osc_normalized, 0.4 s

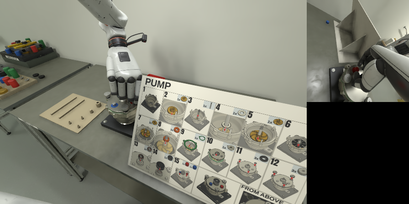R 534 -41 986, -12 8 -99, -82 -56 6, 12, tips 24 43 155, 25 90 157, 9 61 105, -15 58 92, -30 55 85. Camera 136 -216 1321, 76 17 -63, 18 -98 -5

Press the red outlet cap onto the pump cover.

[0.000, -0.004, -0.043, 0.000, 0.000, 0.000, 0.83, 0.000, 0.000, 0.000, 0.000, 0.000, 0.000, 0.000, 0.000, 0.000, 0.000, 0.000, 0.007, 0.000, 0.000, 0.000]
